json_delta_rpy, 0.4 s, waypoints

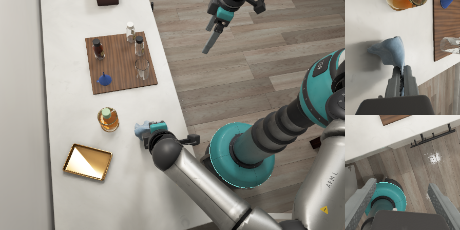R 393 31 214, 13 4 -99, 34 -94 0, 80. L 400 327 100, 42 -43 -80, 55 -58 59, 3. Camera 283 554 765, 12 -40 -91, -86 -50 11

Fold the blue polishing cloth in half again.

{"right": {"position": {"x": 0.0, "y": 0.1, "z": 0.1}}, "left": {"position": {"x": -7.9, "y": 7.9, "z": -6.3}, "rotation": {"roll": -2.4, "pitch": -1.6, "yaw": 0.3}, "grip": 0.00}}
